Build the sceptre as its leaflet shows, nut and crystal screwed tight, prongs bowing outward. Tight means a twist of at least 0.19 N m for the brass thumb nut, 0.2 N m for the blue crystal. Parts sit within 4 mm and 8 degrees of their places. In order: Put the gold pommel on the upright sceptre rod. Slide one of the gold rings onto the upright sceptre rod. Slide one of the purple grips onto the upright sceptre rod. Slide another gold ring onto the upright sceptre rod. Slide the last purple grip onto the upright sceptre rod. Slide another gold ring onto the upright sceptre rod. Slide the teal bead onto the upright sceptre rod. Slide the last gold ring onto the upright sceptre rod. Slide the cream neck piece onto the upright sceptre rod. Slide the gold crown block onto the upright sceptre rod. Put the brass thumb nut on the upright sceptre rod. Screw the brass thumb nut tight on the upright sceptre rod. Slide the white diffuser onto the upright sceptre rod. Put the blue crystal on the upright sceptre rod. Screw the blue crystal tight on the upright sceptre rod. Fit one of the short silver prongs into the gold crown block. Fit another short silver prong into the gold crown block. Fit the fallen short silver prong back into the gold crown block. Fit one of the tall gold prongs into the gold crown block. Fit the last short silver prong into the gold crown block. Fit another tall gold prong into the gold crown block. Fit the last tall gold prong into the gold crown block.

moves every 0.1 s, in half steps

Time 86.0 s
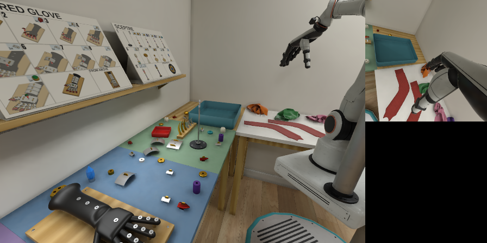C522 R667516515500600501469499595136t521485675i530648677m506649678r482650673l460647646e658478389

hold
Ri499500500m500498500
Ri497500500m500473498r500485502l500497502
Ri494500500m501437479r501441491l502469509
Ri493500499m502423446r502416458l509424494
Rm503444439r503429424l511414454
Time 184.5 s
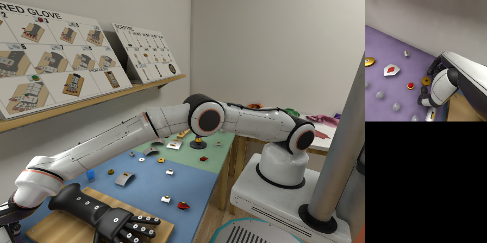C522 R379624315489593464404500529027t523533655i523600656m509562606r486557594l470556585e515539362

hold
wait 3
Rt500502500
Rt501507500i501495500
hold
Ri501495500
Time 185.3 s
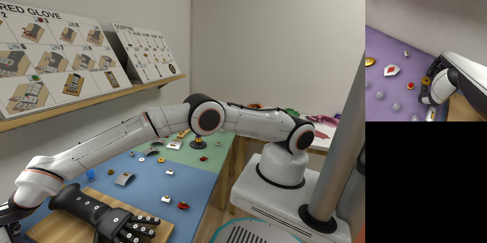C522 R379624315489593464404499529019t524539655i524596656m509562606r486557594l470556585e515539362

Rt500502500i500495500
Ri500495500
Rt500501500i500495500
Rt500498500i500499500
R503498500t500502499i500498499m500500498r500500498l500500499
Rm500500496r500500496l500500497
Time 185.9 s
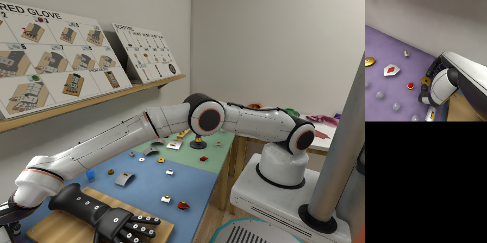C522 R379624315489593464404499529016t524539655i524591656m509562605r486557593l470556584e515539362

Rt500505499i500496499m500499495r500500496l500500496
Rm500500495r500500496
Rr500501497l500501497
Ri501496499m500501497r500501497
Rr500501498
hold
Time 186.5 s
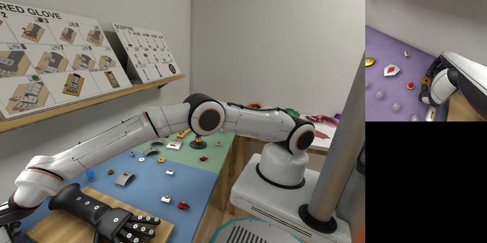C522 R379624315489593464404499529015t524540655i525591657m509562598r486558587l469557579e515539362

hold
hold
R514478515502498499500
R527454533502498496500
R539436556504496495500t501505498i500496498
R553438571505494494500
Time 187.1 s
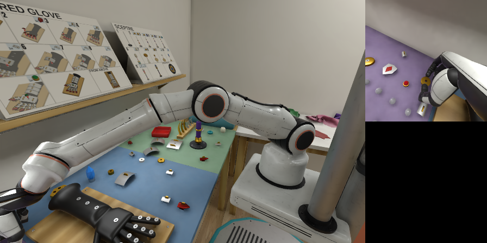C522 R384616322491593465404501527015t524540655i525590657m509562597r486558587l469557579e518528366

R559442576505494494500t501506498i501494498m500500498r500501498l501501498
R562446576504494492500
R566450578504496492500t500507498i501493498m500501497r499501497l500501497
R568454579502496493500t501508497i501492497m500501497r499501497
R571456575501496494500
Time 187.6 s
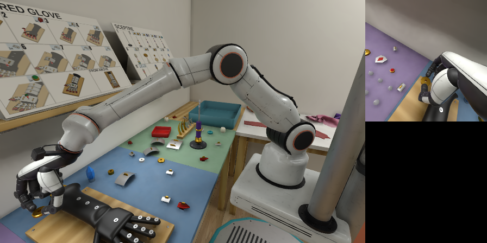C522 R401603343496595468403504524015t524540655i525590657m509563594r486559584l469558576e532505376

R572456576501496494500t501510497i502491496m500500497r500502497l501501498
R575458577501496494500
R573460575t501511496i502490496m500501497r500502497l500501498
R573462575499498496500
R576462578
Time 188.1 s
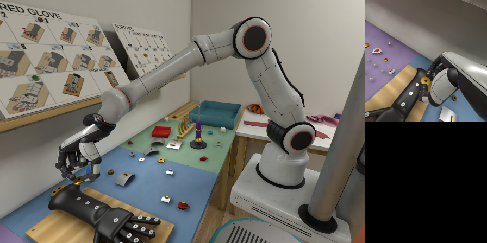C522 R420593363498595468403505522015t525541655i525590657m509564590r486561580l469559573e549490385

R577464577
R577464577499498498500
R576464575
R577466577499500498500
R577466577
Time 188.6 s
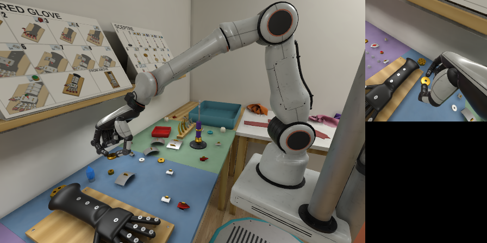C522 R440585383497594467403505522015t525541655i525590657m509564590r486561580l469559573e569481390

R578466579499500498500
R578466579499500498500
R577466577499500498500
R577466577499500498500
R578466579499500498500
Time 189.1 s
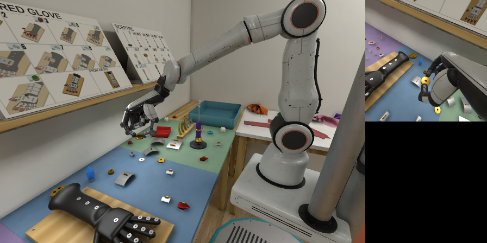C522 R461576404496594465403504523015t525541655i525590657m509564590r486561580l469559573e586477390

R577466577499500498500
R578466579500502500500
R577468577
R577466577499500498500
R576468575499500498500
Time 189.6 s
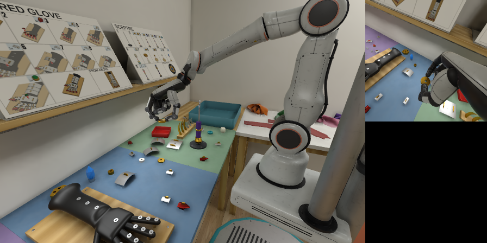C522 R481567424493593465403502525015t525541655i525590657m509564590r486561580l469559573e598477386

R577468577499502498500
R577468577499502498500
R575468577
R576468578500500500500
R577468580
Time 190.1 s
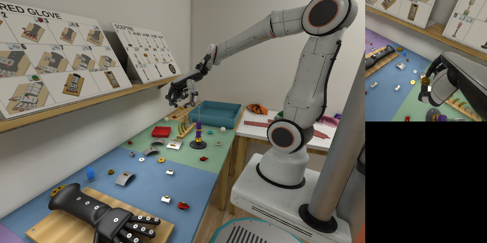C522 R501559445491593464404501527015t525541655i525590657m509564590r486561580l469559573e599477383

R577470580500502500500
R576472578
R571476572499502498500
R563486565
R547502547
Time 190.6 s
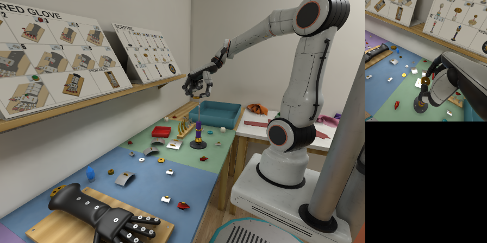C522 R521553465488593464404499529015t525541655i525590657m509564590r486561580l469559573e596477388

R529516529
R512512513502500499500
Rt500507497i501492496m500500499r500500499l501500499
R502498499t500505498i500495497
hold
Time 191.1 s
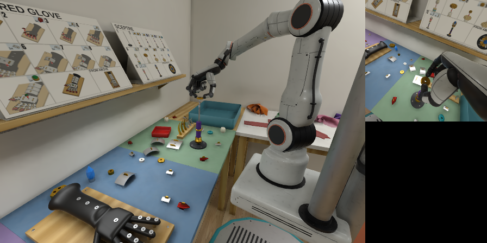C522 R524555468489593465404499529015t525540655i525590657m509564589r486561579l469559572e595477390

Ri501495498m500500501
Rr500500501l501500501
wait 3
R500502500
R498506501
R500508503
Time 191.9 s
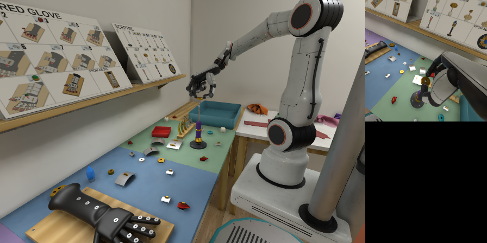C522 R524556469489593465404500529015t525540655i525590657m509564590r486561580l469559573e595477391

R500508503
R500508500
R500510497
R502510499
R502510499
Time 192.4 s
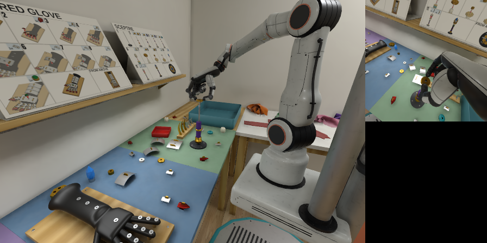C522 R524558469489593465404500529015t525540655i525590657m509564590r486561580l469559573e595477391

R500510500
R500510500
R502508499
R502508499
R500510500
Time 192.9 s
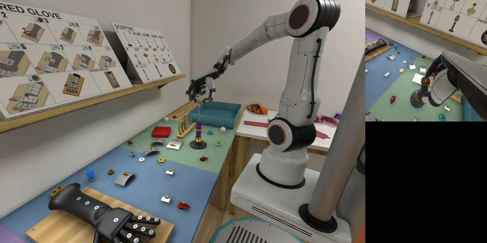C522 R524561469489593465404500529015t525540655i525590657m509564590r486561580l469559573e594477392

R500510500
R502510499
R502508499
R502508499
R500510500
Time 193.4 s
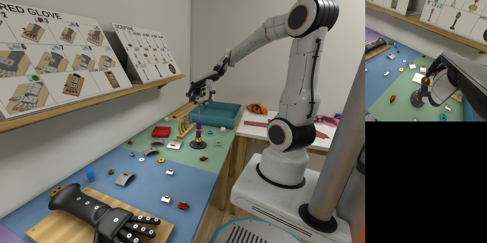C522 R524564469489593465404500529015t525540655i525590657m509564590r486561580l469559573e594477393

R500510500
R502508499
R502508499
R500510500
R500510500
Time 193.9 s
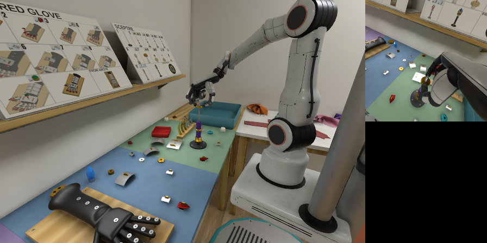C522 R524567469489593465404500529015t525540655i525590657m509564590r486561580l469559573e594477394

R502508499
R502506499
hold
hold
hold
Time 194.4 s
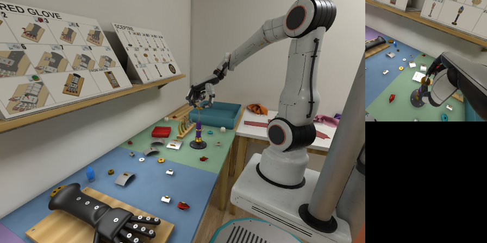C522 R524568469489593465404500529015t525540655i525590657m509564590r486561580l469559573e594477394

R502518499
R502540499
R500556500i501494498
R500558500i501495498
R502552499t500506498i501494497
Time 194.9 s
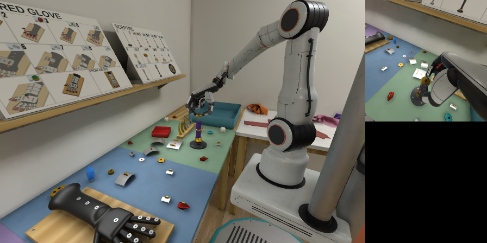C522 R524581469489593464404500529015t525540655i525590657m509564590r486561580l469559573e592478399

R502544499t500507498i501493497m500500499r499500499l500500499
R502534499t500508497i501492496
R502522499t500507497i501493497
R500510500t501506498i501494498r500501499
Rt501505498i501495498r500501500
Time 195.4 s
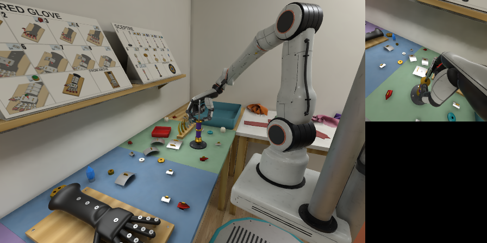C522 R524587469489593465404500529015t525540655i525590657m509564589r486561579l469559572e591478402

Rt501506498
Rt500507498i501494498
Rt500506498i501495498
Rt500502499i500498499
Rt500499500i500501500
Rt500498500
Rt500497500i500503500
Rt500497500i500503500
Rt499495500i499507500m500499502r500499502l500499502
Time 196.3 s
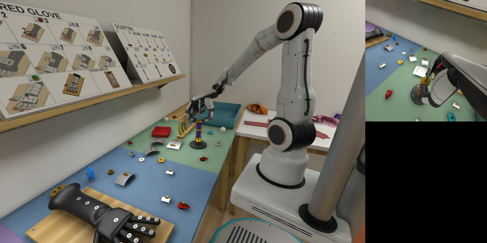C522 R524588469489593465404500529019t525537655i525592656m509564589r486561580l469559572e591478402

Rt499494500i499508500m500499508r500500505l500500504
Rt499496500m500497511r500499506l500499505
Rm500498511r500499504l502497508
Rm499500508r500496506
Rr500498506l501499503
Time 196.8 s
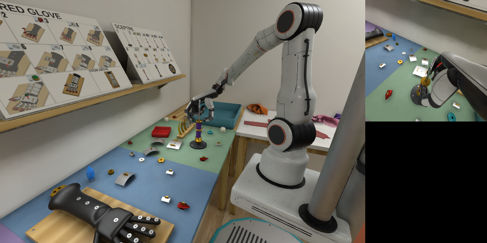C522 R524588469489593465404500529027t524532655i524600656m509561603r486559587l470556581e591478402

R502498503m500501503r500498506l500500503
R509494526500502500500r500500503
R519492553502508499500r500500503
R530496570502524493500
R533502571504542489500r500500501
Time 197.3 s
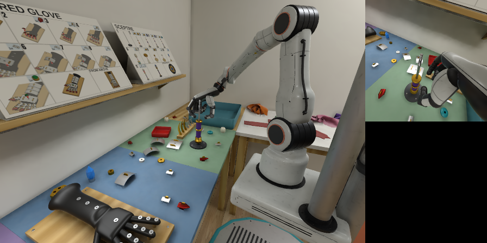C522 R528587479488593466407502537028t524532655i524600656m509562605r486557594l469556584e591479406

R531508555505556486500
R527514537506564485500l501499501
R521516522506560485500
R519516516504556485500
R517516512503552488500
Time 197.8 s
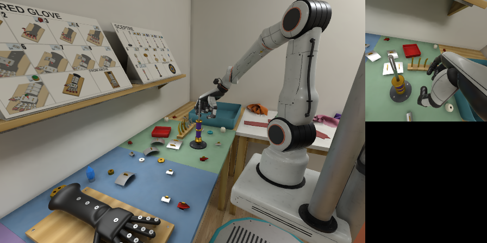C522 R534591490484595475440511580028t524532655i524600656m509562605r486557594l470555585e593477397

R514514512503548490500
R513512510501544492500
R513514510501540492500
R512514509502538493500
R510516507502538496500
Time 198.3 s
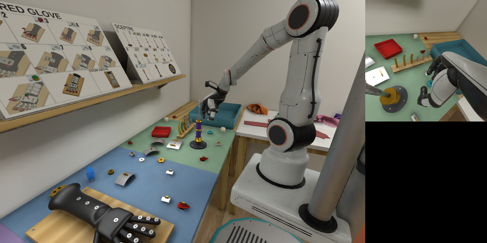C522 R538595494481596481478514596028t524532655i524600656m509562605r486557594l470555585e594477392

R512516506502536496500
R512518506502536496500
R512520506502536499500
R515522506503536500500
R515522506504536499500
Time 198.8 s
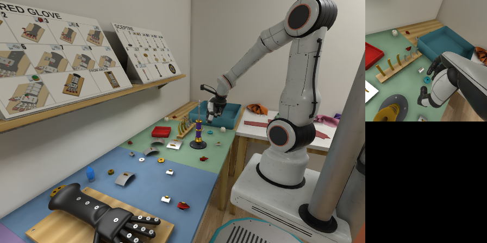C522 R541600496476597489512514598028t524532655i524600656m509562605r486557594l470555585e593477393

R514524505506536501500
R512522506507536502500
R514526505508536501500
R515528504510536503500
R516530505511538504500
